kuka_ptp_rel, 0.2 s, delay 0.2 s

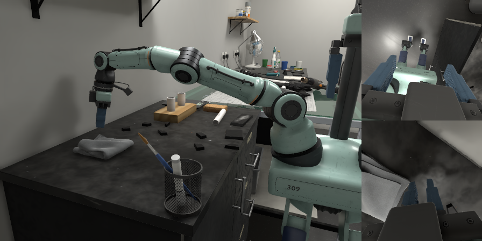R joints 63 42 -47 41 45 77 -47, 73 -788 60, 9 -14 -99, -74 -67 3, 21. L joints -47 20 0 77 -19 92 47, 295 -36 271, 0 0 -100, 0 -100 0, 94. Torso joints 294. Camera 829 -145 355, -88 -38 -29, -39 92 1

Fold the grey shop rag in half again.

R: PTP_REL {A1 -2.76, A2 -0.73, A3 -0.34, A4 1.22, A5 -1.47, A6 1.20, A7 1.86}
R: GRIP(37.5)
L: PTP_REL {A1 -0.06, A2 0.00, A3 0.02, A4 0.02, A5 -0.02, A6 0.00, A7 0.08}
